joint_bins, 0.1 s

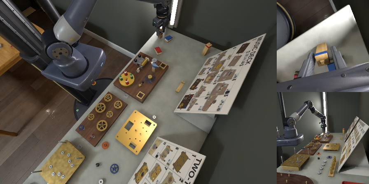R joints -51 62 57 0 60 -101, 432 457 42, 0 1 -100, 47 88 1, 39. Torso joints 505. Base. Camera 625 -280 720, -22 37 -90, 92 37 -8

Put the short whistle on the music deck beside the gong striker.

128 128 128 128 129 128 34 128 128 128 128
